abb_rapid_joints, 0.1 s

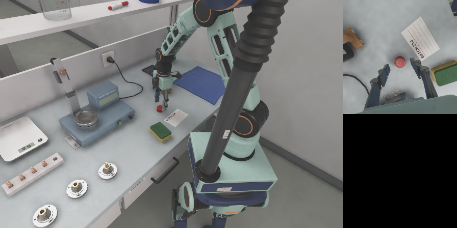R joints -46 32 -13 112 12 37 -91, 403 262 50, 1 1 -100, -90 -44 -1, 70. Torso joints 405. Camera -447 342 743, 74 -13 -67, -9 -99 9
MoveAbsJ [-45.9,31.7,-13.3,112.2,12.0,36.7,-91.3], vmax, fine, tool0;
g_MoveTo 70.1;
Set_torso [404.6];

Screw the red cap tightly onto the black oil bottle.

MoveAbsJ [-46.3,34.2,-13.8,112.6,14.1,33.9,-93.0], vmax, fine, tool0;
Set_torso [406.0];
